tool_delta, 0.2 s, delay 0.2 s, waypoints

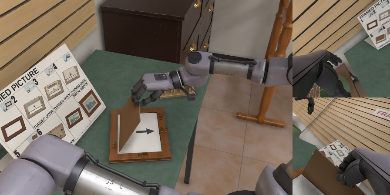R -35 669 806, -61 79 -6, -78 -61 -18, 0, tips 15 39 124, 21 53 125, 5 52 124, -11 50 121, -29 49 109. L -266 548 284, 0 100 0, 94 0 -33, 96, tips 15 12 123, 26 -105 124, 5 -106 125, -16 -106 122, -40 -102 103. Camera 1667, -1 62 78, 100 1 0

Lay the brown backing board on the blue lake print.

R500498506500500500500t500511496i500493497m500497499r500498499l500500501 L500500500
